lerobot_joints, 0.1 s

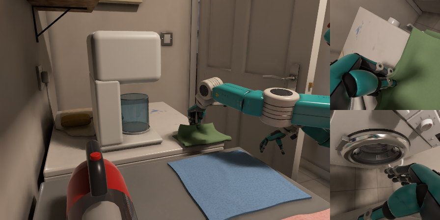R joints -7 20 -8 145 8 -94 21, 261 -144 752, -7 0 -100, 100 0 -7, 63, tips 10 -8 81, 14 69 82, 3 70 83, -8 70 80, -19 69 68. L joints 99 16 -82 44 92 -62 -21, 512 58 890, 3 8 -100, -69 72 4, 0, tips 9 -28 83, 18 -33 83, 3 -36 84, -8 -28 81, -18 -30 72. Torso joints 256. Camera 293 816 1169, 40 -88 -27, -91 -41 0
{"right_j1.pos": -6.6, "right_j2.pos": 20.3, "right_j3.pos": -7.9, "right_j4.pos": 144.7, "right_j5.pos": 7.6, "right_j6.pos": -94.4, "right_j7.pos": 21.0, "right_grip.pos": 100, "right_thumb_x.pos": 9.8, "right_thumb_y.pos": -7.6, "right_thumb_z.pos": 81.3, "right_index_x.pos": 13.9, "right_index_y.pos": 69.4, "right_index_z.pos": 82.1, "right_middle_x.pos": 2.6, "right_middle_y.pos": 69.8, "right_middle_z.pos": 82.7, "right_ring_x.pos": -8.3, "right_ring_y.pos": 70.1, "right_ring_z.pos": 80.3, "right_little_x.pos": -18.6, "right_little_y.pos": 68.6, "right_little_z.pos": 67.6, "left_j1.pos": 98.7, "left_j2.pos": 15.6, "left_j3.pos": -81.9, "left_j4.pos": 44.5, "left_j5.pos": 92.2, "left_j6.pos": -61.8, "left_j7.pos": -20.7, "left_grip.pos": 0, "left_thumb_x.pos": 9.4, "left_thumb_y.pos": -28.3, "left_thumb_z.pos": 82.9, "left_index_x.pos": 17.9, "left_index_y.pos": -33.3, "left_index_z.pos": 83.0, "left_middle_x.pos": 3.3, "left_middle_y.pos": -35.6, "left_middle_z.pos": 84.3, "left_ring_x.pos": -8.4, "left_ring_y.pos": -27.9, "left_ring_z.pos": 80.8, "left_little_x.pos": -17.6, "left_little_y.pos": -29.9, "left_little_z.pos": 72.0, "t1.pos": 256.1}

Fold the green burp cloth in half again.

{"right_j1.pos": -6.6, "right_j2.pos": 20.3, "right_j3.pos": -7.9, "right_j4.pos": 144.7, "right_j5.pos": 7.6, "right_j6.pos": -94.4, "right_j7.pos": 21.0, "right_grip.pos": 100, "right_thumb_x.pos": 9.8, "right_thumb_y.pos": -7.6, "right_thumb_z.pos": 81.3, "right_index_x.pos": 13.9, "right_index_y.pos": 69.4, "right_index_z.pos": 82.1, "right_middle_x.pos": 2.6, "right_middle_y.pos": 69.8, "right_middle_z.pos": 82.7, "right_ring_x.pos": -8.3, "right_ring_y.pos": 70.0, "right_ring_z.pos": 80.3, "right_little_x.pos": -18.6, "right_little_y.pos": 68.6, "right_little_z.pos": 67.6, "left_j1.pos": 96.1, "left_j2.pos": 15.7, "left_j3.pos": -81.1, "left_j4.pos": 44.7, "left_j5.pos": 91.7, "left_j6.pos": -57.9, "left_j7.pos": -21.4, "left_grip.pos": 0, "left_thumb_x.pos": 11.7, "left_thumb_y.pos": -47.6, "left_thumb_z.pos": 74.9, "left_index_x.pos": 12.6, "left_index_y.pos": -23.0, "left_index_z.pos": 78.5, "left_middle_x.pos": 3.3, "left_middle_y.pos": -27.6, "left_middle_z.pos": 80.4, "left_ring_x.pos": -8.3, "left_ring_y.pos": -27.7, "left_ring_z.pos": 80.7, "left_little_x.pos": -17.5, "left_little_y.pos": -29.9, "left_little_z.pos": 72.0, "t1.pos": 256.1}
